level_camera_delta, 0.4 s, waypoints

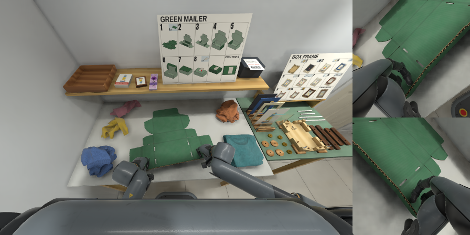R 159 678 211, 10 96 -25, -36 27 89, 19, tips 18 21 107, 26 70 109, 6 44 74, -13 40 66. L -167 677 144, 1 96 -27, 1 -27 -96, 20, tips 17 -21 108, 26 -71 109, 6 -44 74, -13 -40 66. Base. Head 0 53. Camera 714, 0 80 60, 100 0 0

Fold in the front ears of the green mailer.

R500500500500500500490t500507500i500493500m500500501r500500501 L500500500500500500490t500497500i499508500m500500500r500500500 B500500500
